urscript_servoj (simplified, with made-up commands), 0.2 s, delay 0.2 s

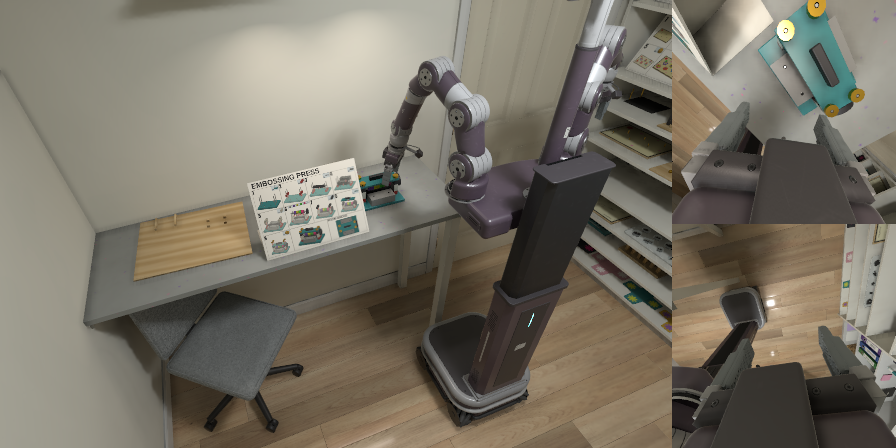R joints 59 -6 33 98 0 55 -59, 229 -470 328, 0 0 -100, 0 -100 0, 94. L joints 15 14 36 107 -15 15 44, 399 293 169, 13 11 -99, 69 -72 1, 94. Torso joints 909. Base. Camera -842 918 1094, 73 -22 -65, -34 -94 -5
right: servoj([1.0286, -0.1122, 0.5686, 1.7158, -0.0037, 0.9651, -1.0276])
right: rq_move(1)
left: servoj([0.2552, 0.2372, 0.6232, 1.8699, -0.2660, 0.2684, 0.7615])
left: rq_move(0)
set_torso([0.909])
set_base([0.000, 0.000, 0.0000])

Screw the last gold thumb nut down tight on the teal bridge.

left: servoj([0.2966, 0.1850, 0.6579, 2.0002, -0.3501, 0.0636, 0.5400])
